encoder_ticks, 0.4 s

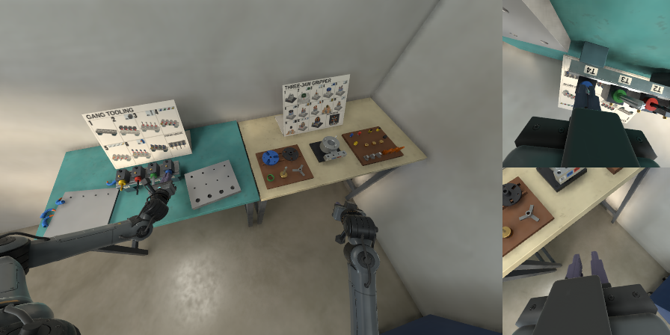R joints -3 12 -3 112 -2 -71 10, 530 -295 983, 60 -11 -79, -4 -99 11, 20. L joints 14 70 -71 101 46 -44 -102, 480 502 957, 82 41 -41, -48 87 -9, 5. Torso joints 558. Base. Head 15 60. Camera 224 17 1675, 49 13 -86, 26 -97 0
2015,2181,2012,3319,2029,1235,2157,20,2208,2840,1245,3198,2577,1545,886,5,558,0,0,2048,2218,2725

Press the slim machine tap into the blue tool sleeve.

2017,2182,2009,3317,2031,1235,2158,20,2208,2841,1245,3187,2581,1557,889,0,559,0,0,2048,2217,2725
